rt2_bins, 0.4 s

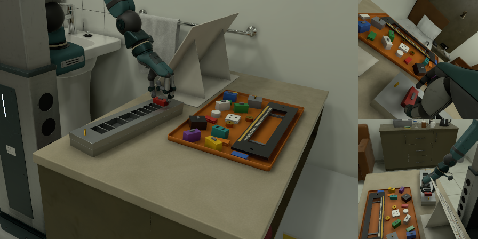R 32 -491 66, 3 -1 -100, -14 -99 1, 27, tips 15 18 124, 15 76 125, 6 43 73. Base. Camera -858 -1008 475, 81 41 -43, 48 -88 6

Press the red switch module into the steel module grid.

0 128 129 132 128 128 128 164 128 124 128 128 132 128 128 128 129 128 128 128
